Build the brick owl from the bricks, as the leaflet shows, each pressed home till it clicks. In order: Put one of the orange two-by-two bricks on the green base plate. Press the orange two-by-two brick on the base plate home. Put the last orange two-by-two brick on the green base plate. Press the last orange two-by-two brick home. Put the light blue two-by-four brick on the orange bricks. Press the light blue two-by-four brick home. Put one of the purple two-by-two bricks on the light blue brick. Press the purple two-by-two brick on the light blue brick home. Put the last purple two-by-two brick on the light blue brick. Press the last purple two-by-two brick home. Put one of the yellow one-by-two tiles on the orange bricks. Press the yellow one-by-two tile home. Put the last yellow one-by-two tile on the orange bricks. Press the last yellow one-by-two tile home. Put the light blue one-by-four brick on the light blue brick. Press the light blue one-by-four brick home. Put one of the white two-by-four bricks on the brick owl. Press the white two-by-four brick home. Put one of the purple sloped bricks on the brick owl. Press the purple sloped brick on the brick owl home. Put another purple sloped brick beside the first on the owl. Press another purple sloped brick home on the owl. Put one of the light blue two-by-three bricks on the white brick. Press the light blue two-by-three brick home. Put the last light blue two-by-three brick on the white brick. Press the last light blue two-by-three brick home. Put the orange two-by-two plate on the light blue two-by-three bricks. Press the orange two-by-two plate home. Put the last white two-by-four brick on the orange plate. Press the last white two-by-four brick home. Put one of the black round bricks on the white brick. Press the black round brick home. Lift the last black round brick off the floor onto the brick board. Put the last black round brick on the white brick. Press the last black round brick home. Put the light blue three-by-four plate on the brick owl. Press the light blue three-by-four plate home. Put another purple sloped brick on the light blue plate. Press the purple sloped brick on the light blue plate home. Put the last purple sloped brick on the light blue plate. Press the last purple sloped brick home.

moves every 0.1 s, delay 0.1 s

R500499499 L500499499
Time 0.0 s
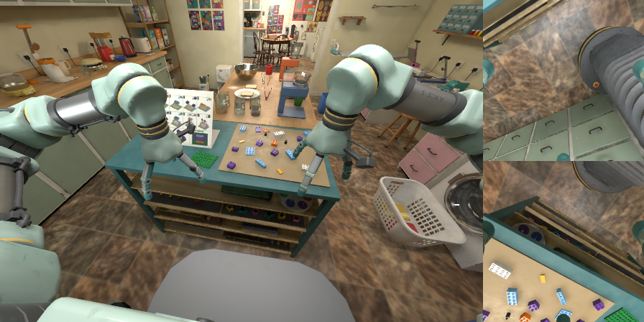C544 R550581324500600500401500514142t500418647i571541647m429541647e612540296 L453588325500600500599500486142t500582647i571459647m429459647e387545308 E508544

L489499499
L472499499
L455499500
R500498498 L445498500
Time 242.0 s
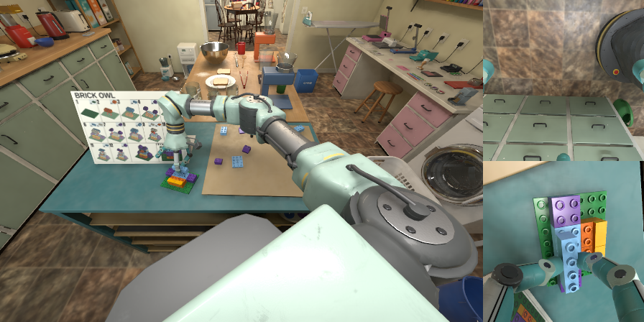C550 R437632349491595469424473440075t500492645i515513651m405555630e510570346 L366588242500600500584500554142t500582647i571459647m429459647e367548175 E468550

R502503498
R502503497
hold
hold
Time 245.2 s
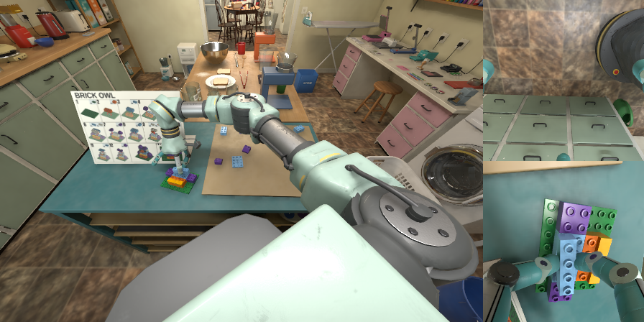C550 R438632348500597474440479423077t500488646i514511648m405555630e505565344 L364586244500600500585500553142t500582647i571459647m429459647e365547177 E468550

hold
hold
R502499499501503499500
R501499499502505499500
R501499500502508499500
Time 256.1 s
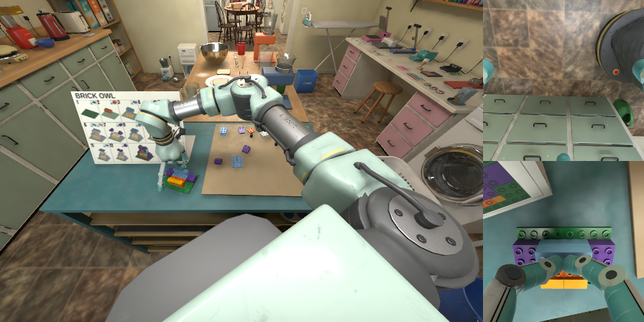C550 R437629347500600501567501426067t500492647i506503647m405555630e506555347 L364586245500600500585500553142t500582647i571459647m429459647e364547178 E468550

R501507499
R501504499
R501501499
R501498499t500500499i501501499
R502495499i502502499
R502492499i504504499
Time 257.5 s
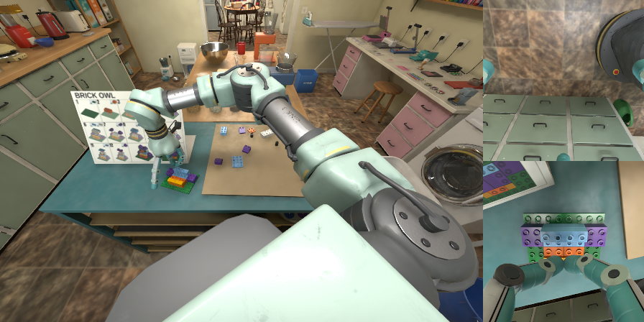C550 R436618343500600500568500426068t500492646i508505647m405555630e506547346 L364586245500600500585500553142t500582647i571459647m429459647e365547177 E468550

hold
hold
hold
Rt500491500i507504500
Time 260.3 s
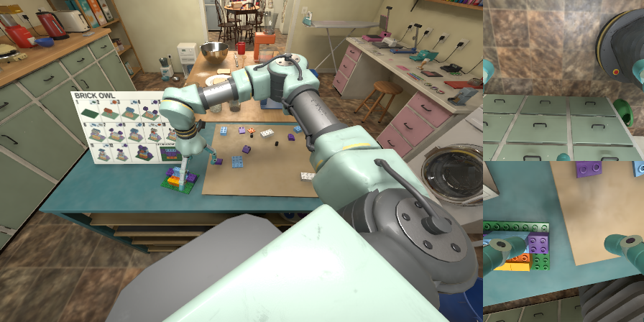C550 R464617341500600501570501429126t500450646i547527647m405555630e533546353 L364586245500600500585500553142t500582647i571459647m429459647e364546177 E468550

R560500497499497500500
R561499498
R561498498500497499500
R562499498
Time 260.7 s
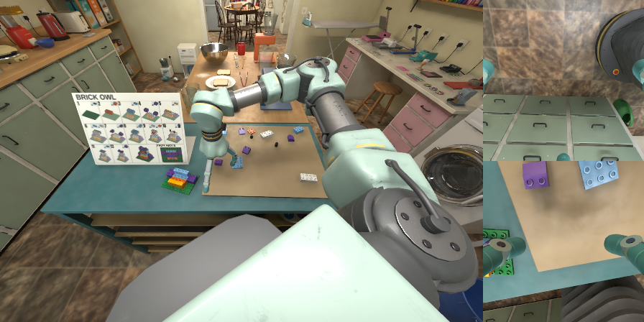C550 R483614345499600500573501431126t500450646i547527647m405555630e551543358 L365583249500600500585500553142t500582647i571459647m429459647e365543181 E468550

R561500497500497499500
R561500497
R561499497500497500500
R561499497
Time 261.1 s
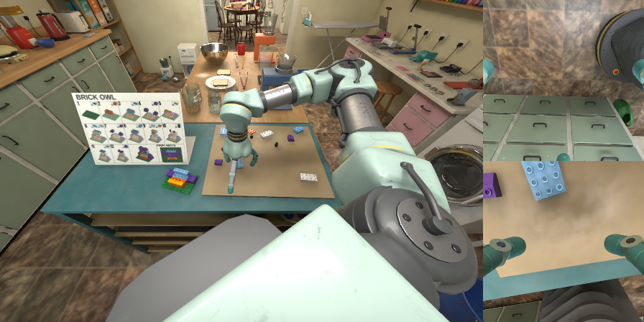C550 R503616340500600500574500433126t500450646i547527647m405555630e571545350 L366585245500600500585500553142t500582647i571459647m429459647e366545177 E468550

R561499496500497500500
R560499496
R560499496500497500500
R560499496
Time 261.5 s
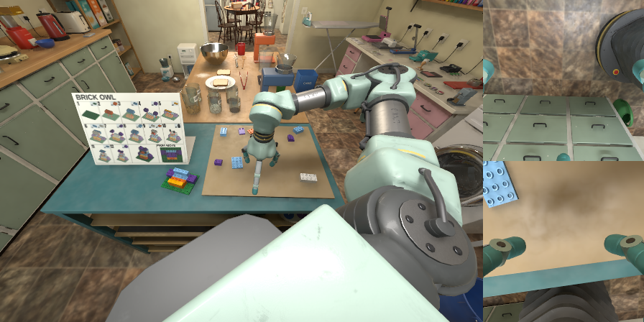C550 R521616339499600501576501435126t500450646i547527647m405555630e591546341 L366585245500600500585500553142t500582647i571459647m429459647e366545177 E468550

R560500496500497499500
R560500497
R559500497499498499500
R559500497500498500500
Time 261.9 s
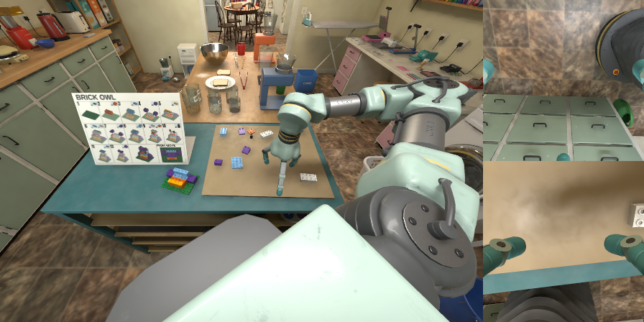C550 R540617339500600500578500437126t500450646i547527647m405555630e609549327 L366585245500600500585500553142t500582647i571459647m429459647e365545177 E468550

R559499497500497500500
R560500496e541520444
R559501497500497499500
R556504497
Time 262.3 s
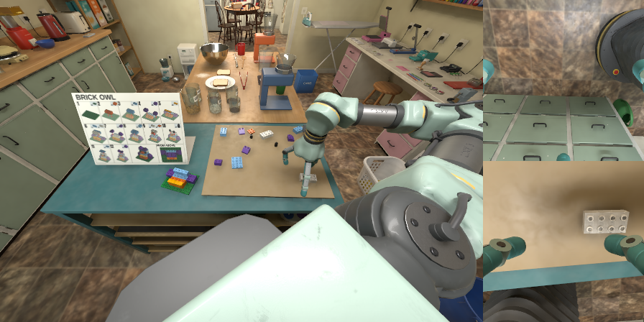C550 R558617338499600500580501439126t500450646i547527647m405555630e623554310 L366585245500600500585500553142t500582647i571459647m429459647e365545177 E468550

R544512498e519514461
R530520498
R515524499500499500500
R507523499
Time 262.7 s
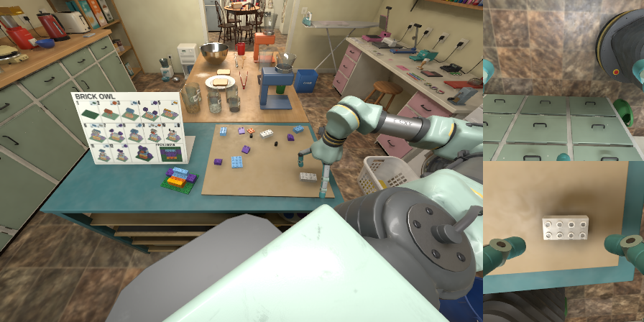C550 R568623338500600500580500441126t500450646i547527647m405555630e626559299 L364586245500600500585500553142t500582647i571459647m429459647e363547178 E468550

R502516499
hold
hold
hold
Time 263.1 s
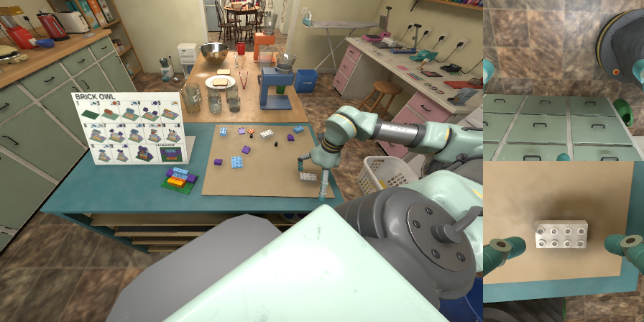C550 R570626338500600500581500441126t500450646i547527647m405555630e628557299 L365585245500600500585500553142t500582647i571459647m429459647e365545177 E468550

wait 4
R500499499
hold
hold
R498508499
R497516498
R497519499
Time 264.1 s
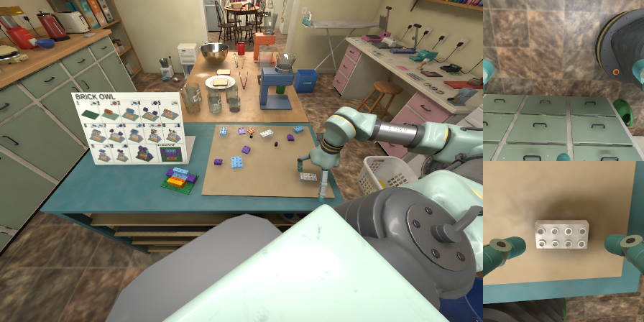C550 R569628338500600500581500441126t500450646i547527647m405555630e627557300 L365584245500600500585500553142t500582647i571459647m429459647e365545178 E468550

R498517499
R500513499
R500512499
R501511499
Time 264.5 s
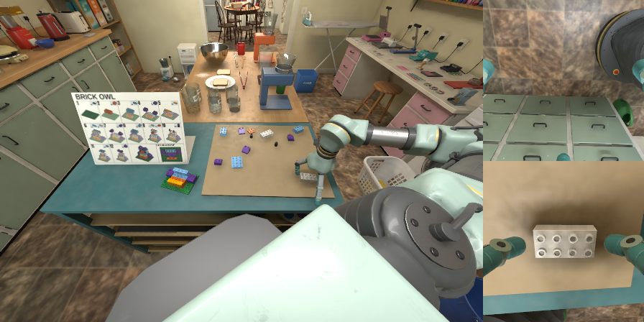C550 R569633338500600500581500441126t500450646i547527647m405555629e627557301 L365584245500600500585500553142t500582647i571459647m429459647e365545177 E468550

R500511499
hold
R500504499
hold
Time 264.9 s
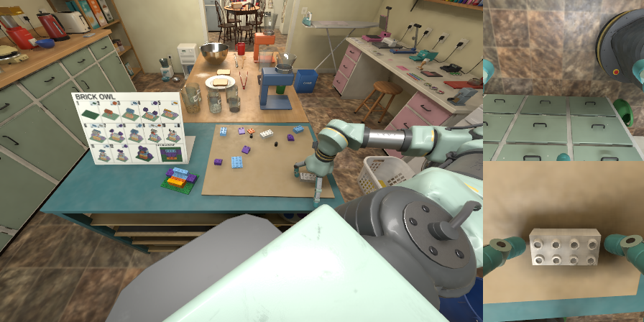C550 R569636338500600500581500441126t500450646i547527647m405555630e626557303 L365584245500600500585500553142t500582647i571459647m429459647e365545178 E468550

hold
hold
Rt500504500i491495500
Rt500516499i486492500
hold
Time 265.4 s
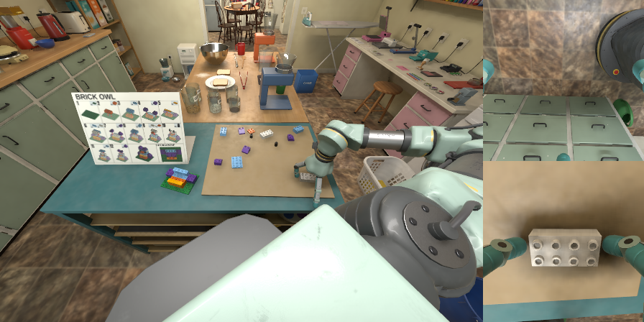C550 R569636338500600500581500441117t500456646i540523647m405555630e626557303 L365584245500600500585500553142t500582647i571459647m429459647e365545178 E468550

Rt500513498i492496499
Rt500516496i488491498
Rt500519496i489490498
Rt500520495
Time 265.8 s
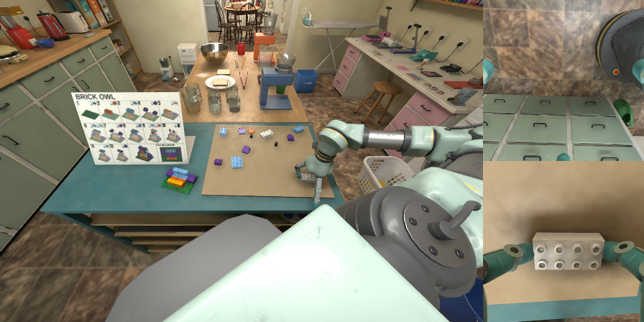C550 R569636338500600500581500441112t500464645i537528647m405555630e626557302 L365584245500600500585500553142t500582647i571459647m429459647e365545177 E468550

Rt500520494
hold
Rt500514495
hold
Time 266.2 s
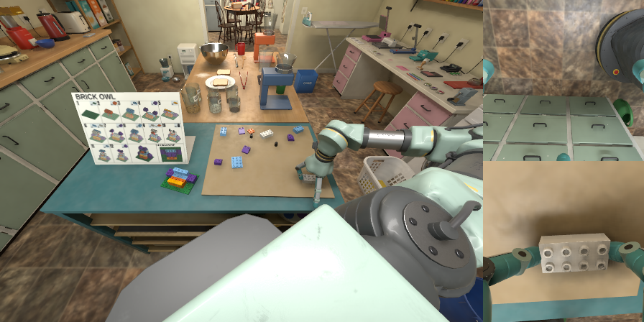C550 R569636338500600500581500441111t500470645i541531647m405555630e626557303 L365584245500600500585500553142t500582647i571459647m429459647e365545178 E468550

hold
R501497499
R501495499
R501492499
R500489499
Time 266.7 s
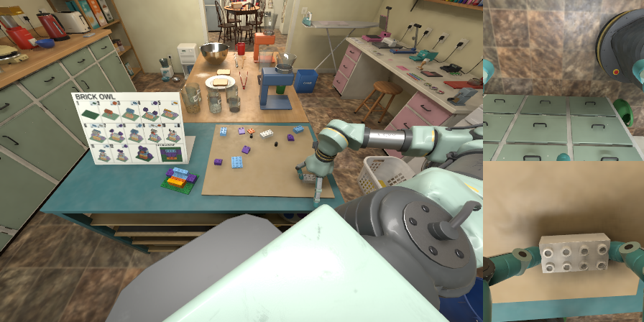C550 R569635338500600500581500441111t500470645i541531647m405555630e627557302 L365584245500600500585500553142t500582647i571459647m429459647e365545178 E468550

R500485499
R500481499
R501478499
R501477499
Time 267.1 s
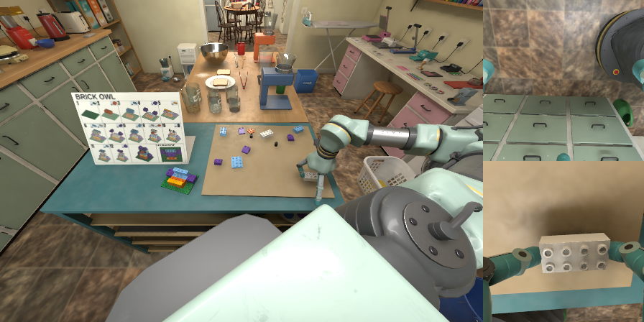C550 R569630337500600500581500441111t500470645i541531647m405555629e627557301 L365584245500600500585500553142t500582647i571459647m429459647e365545178 E468550

R501483499
hold
hold
hold
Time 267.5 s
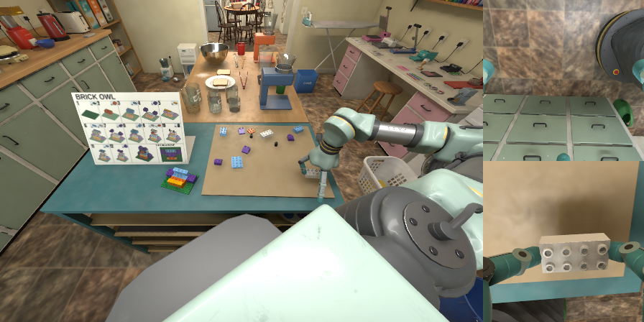C550 R569626338500600500581500441111t500470645i541531647m405555630e628556300 L365584245500600500585500553142t500582647i571459647m429459647e365545178 E468550

hold
R499491499
R497485500
R488481500500501500500
R478483499
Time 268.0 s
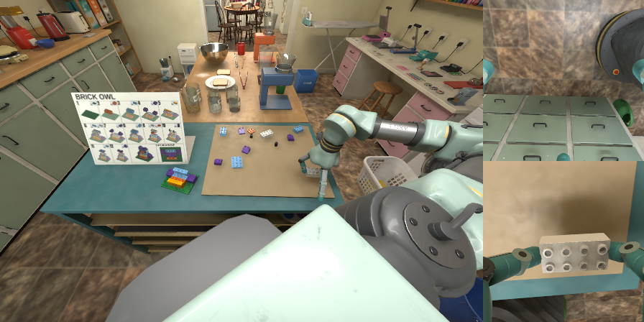C550 R568623338500600500581500441111t500470645i541531647m405555629e627556301 L365584245500600500585500553142t500582647i571459647m429459647e365545178 E468550

R464488499500502499500
R454493498500503499500
R446496498
R443498498500503500500
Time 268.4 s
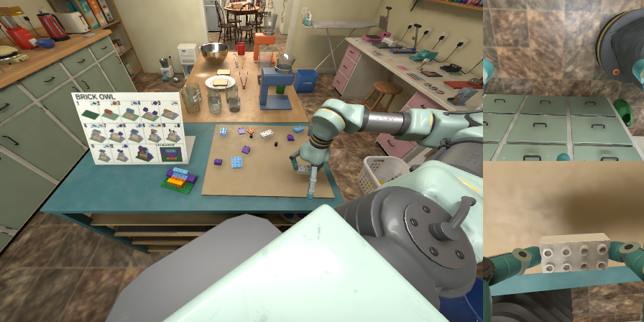C550 R555620338501600500579499439111t500470645i541531647m405555630e620553314 L365584245500600500585500553142t500582647i571459647m429459647e365545178 E468550

R442499499500503500500
R442499499500503500500e449484554
R442499498500503500500
R442499498500503500500
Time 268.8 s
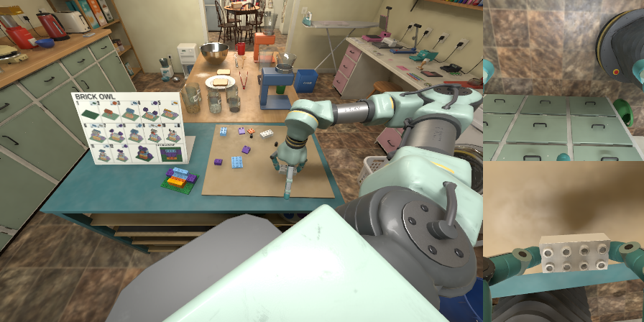C550 R537620338501600500577499436111t500470645i541531647m405555630e605548331 L366584245500600500585500553142t500582647i571459647m429459647e365545177 E468550

R442498499500503500500
R442499499500503501500
R442499499500503501500
R442499498500503501500
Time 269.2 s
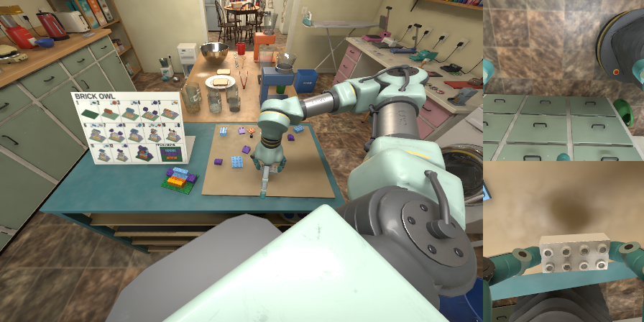C550 R517622337502600500575499434111t500470645i541531647m405555630e585548343 L364587245500600500585500553142t500582647i571459647m429459647e364547177 E468550

R441498498500503500500
R441498499500503500500
R441498499500503500500
R442499499
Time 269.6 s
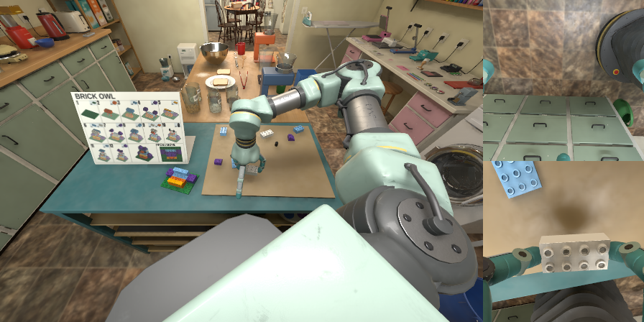C550 R498622337502600500573498431111t500470645i541531647m405555630e565548351 L364587245500600500585500553142t500582647i571459647m429459647e364547177 E468550

R442499499500503500500
R442499500e438500506
R443499500500503500500
R443499500500503501500
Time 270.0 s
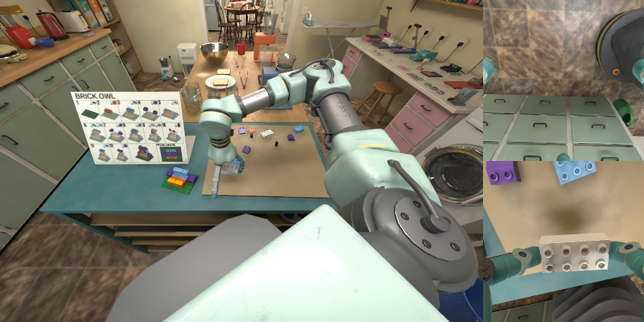C550 R480622337503600499571498429111t500470645i541531647m405555629e545548353 L364587244500600500585500553142t500582647i571459647m429459647e364547177 E468550

R443499499500503501500
R443499499500503501500
R443498499500503500500
R443498499500503500500
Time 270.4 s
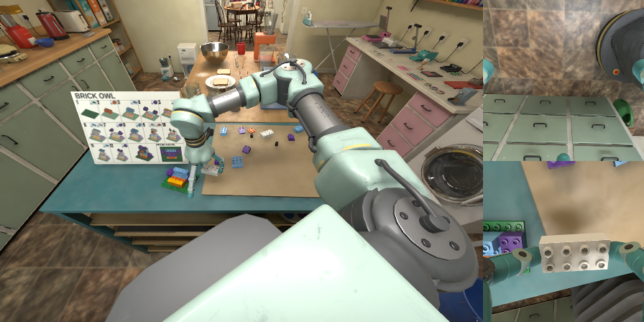C550 R462622337502600499568498427111t500470645i541531647m405555629e528549352 L364586244500600500585500553142t500582647i571459647m429459647e364547177 E468550

R443499499500503500500
R443499499500503500500
R444499499
R447501499500503501500
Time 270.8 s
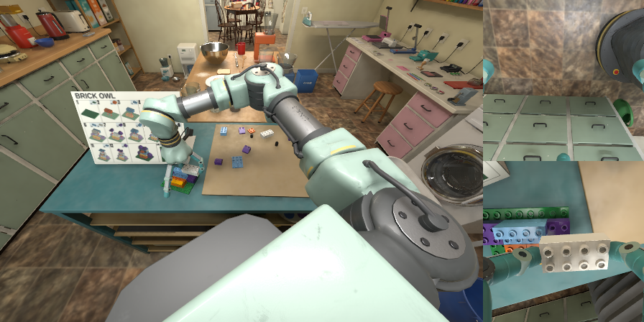C550 R444622337503600499566497425111t500470645i541531647m405555630e510550347 L364586244500600500585500553142t500582647i571459647m429459647e364547177 E468550

R458508499
R471517499501502501500
R485522499
R494522500
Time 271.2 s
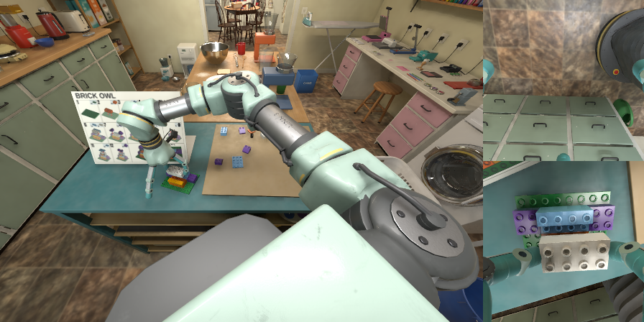C550 R432626337503600499564497423111t500470645i541531647m405555629e500553343 L365586245500600500585500553142t500582647i571459647m429459647e365547177 E468550

R499515500
hold
R501502499
hold
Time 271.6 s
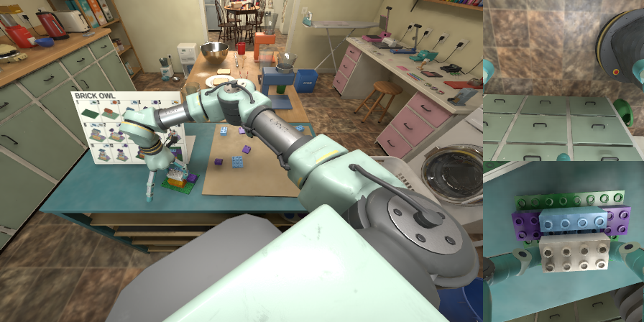C550 R431631337503600499564498423111t500470645i541531647m405555629e499556342 L365586245500600500585500553142t500582647i571459647m429459647e365547177 E468550

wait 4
R503498500
hold
hold
hold
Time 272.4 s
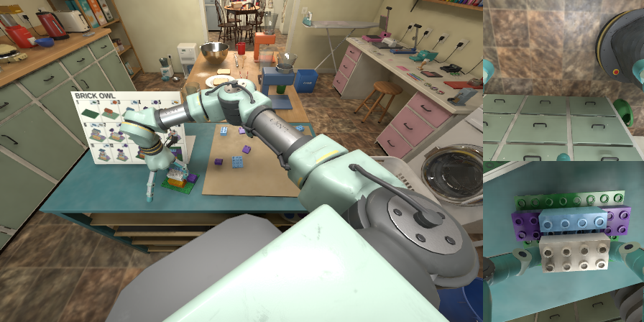C550 R432630337503600499564498423111t500470645i541531647m405555629e499556342 L365586245500600500585500553142t500582647i571459647m429459647e365547177 E468550

hold
R502500500
R502501501
R503502502
hold
R503501502499500500500
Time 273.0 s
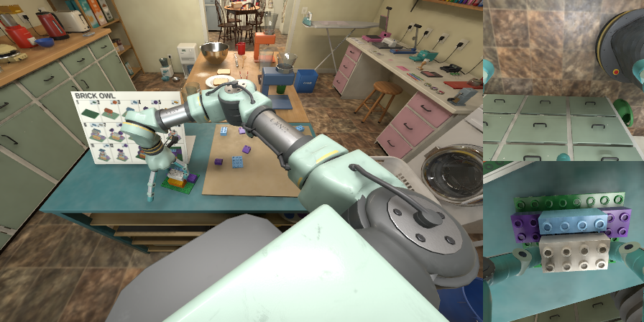C550 R432631338503600499564498423111t500470645i541531647m405555630e499556342 L365586245500600500585500553142t500582647i571459647m429459647e365547177 E468550

R502501502
R502501502
hold
hold
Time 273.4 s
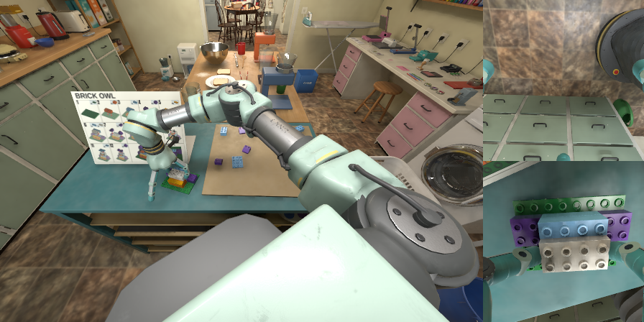C550 R432632339503600498564497423111t500470645i541531647m405555630e499557342 L365586245500600500585500553142t500582647i571459647m429459647e365547177 E468550

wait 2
R502499499
R502500499
R502501499
R502502499
hold
